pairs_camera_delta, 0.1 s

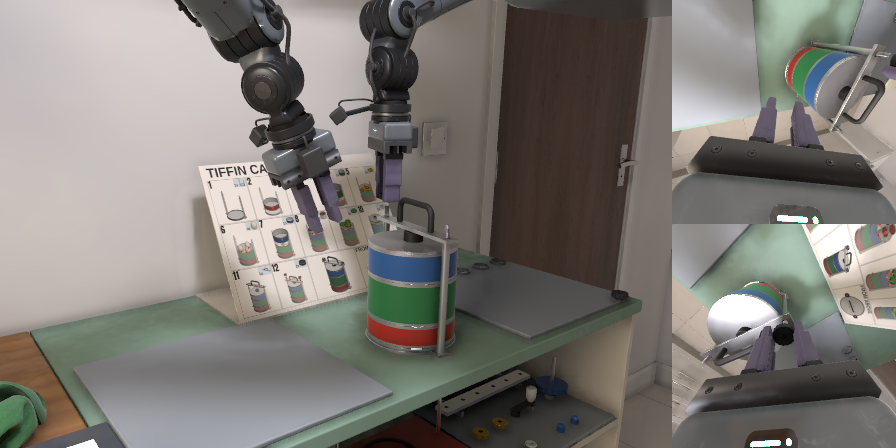R 89 -54 1027, -1 97 23, -23 -23 95, 29. L -18 -9 876, 32 87 39, 82 -46 35, 24. Base. Camera 414, 1 -97 -23

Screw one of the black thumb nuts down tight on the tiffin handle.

R: position x=+0 y=+3 z=+2 rotation rx=+0.0 ry=+0.0 rz=+0.1 grip=-29 | L: position x=+0 y=+0 z=+0 | base forward=+0 left=+0 turn_left=+0.0
